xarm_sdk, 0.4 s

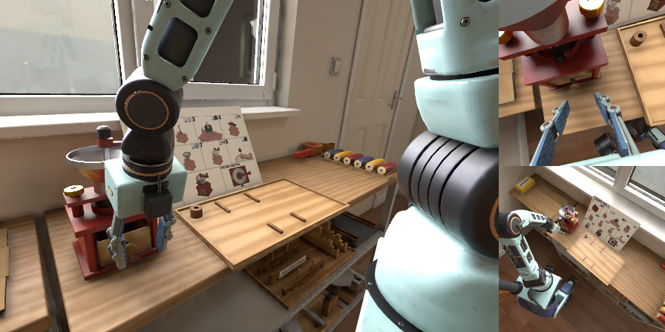R 450 89 68, 33 -9 -94, -27 -96 0, 59. Base. Camera 101 312 358, 49 -81 -32, -84 -53 5
arm.set_servo_cartesian([450.0, 88.6, 68.3, 180.0, -20.0, -15.9])
arm.set_gripper_position(362)
base.move(0.0, 0.0, 0.0)

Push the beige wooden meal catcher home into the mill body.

arm.set_servo_cartesian([426.7, 44.8, 117.2, 180.1, -20.1, -15.9])
arm.set_gripper_position(408)
base.move(-0.1, -0.2, 0.0)
